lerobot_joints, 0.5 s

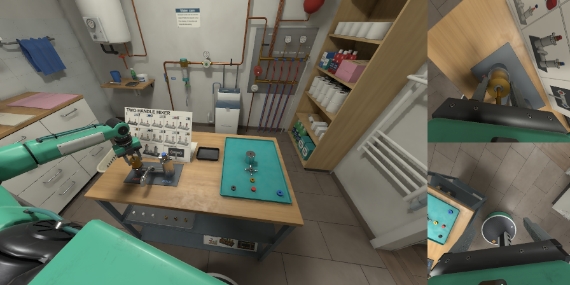R joints 100 83 -81 123 -79 105 -103, 421 -420 1142, 0 0 -100, -57 -82 0, 110. L joints 26 85 -38 98 84 -79 72, 468 596 920, 0 0 -100, 87 -48 0, 46. Torso joints 678. Base. Camera 135 30 1478, 71 26 -65, 35 -94 0
{"right_j1.pos": 99.6, "right_j2.pos": 83.0, "right_j3.pos": -80.8, "right_j4.pos": 123.2, "right_j5.pos": -78.6, "right_j6.pos": 104.6, "right_j7.pos": -103.5, "right_grip.pos": 100, "left_j1.pos": 26.3, "left_j2.pos": 85.0, "left_j3.pos": -38.1, "left_j4.pos": 98.1, "left_j5.pos": 83.7, "left_j6.pos": -78.9, "left_j7.pos": 72.5, "left_grip.pos": 42, "t1.pos": 678.1, "forward.pos": 0.0, "left.pos": 0.0, "turn_left.pos": 0.0}

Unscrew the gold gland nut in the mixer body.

{"right_j1.pos": 99.5, "right_j2.pos": 83.1, "right_j3.pos": -80.8, "right_j4.pos": 123.2, "right_j5.pos": -78.6, "right_j6.pos": 104.6, "right_j7.pos": -103.5, "right_grip.pos": 100, "left_j1.pos": 25.3, "left_j2.pos": 85.2, "left_j3.pos": -37.0, "left_j4.pos": 98.2, "left_j5.pos": 84.0, "left_j6.pos": -79.2, "left_j7.pos": 125.9, "left_grip.pos": 36, "t1.pos": 678.3, "forward.pos": -0.1, "left.pos": 0.0, "turn_left.pos": 0.0}
